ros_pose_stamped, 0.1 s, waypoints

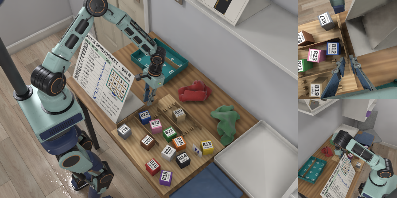R 428 -118 882, -26 -2 -96, -7 100 0, 20. Base. Camera -92 -991 2251, 31 51 -80, 83 -56 -4
pose: {position: {x: 0.4275, y: -0.1177, z: 0.8823}, orientation: {x: 0.032, y: -0.990, z: 0.005, w: 0.134}}
gripper: {position: 0.0200}
base: {forward: 0.0000, left: 0.0000, turn_left: 0.000}

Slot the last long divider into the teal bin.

pose: {position: {x: 0.4273, y: -0.1188, z: 0.8755}, orientation: {x: 0.032, y: -0.991, z: 0.004, w: 0.133}}
base: {forward: -0.0004, left: -0.0010, turn_left: 0.000}
